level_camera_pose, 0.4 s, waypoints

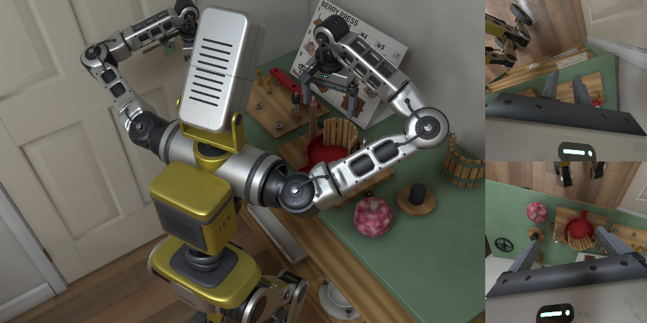R 138 827 968, 0 100 0, -84 0 55, 110. L -229 947 1327, 0 100 1, 3 -1 100, 28. Base. Camera 1198, -7 72 69, 100 9 0
R534707492500600500416500555110 L443737582500600501503499600028 B500500500

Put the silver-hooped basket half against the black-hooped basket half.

R537708493500600500419500559070 L443737582499600501503499600028
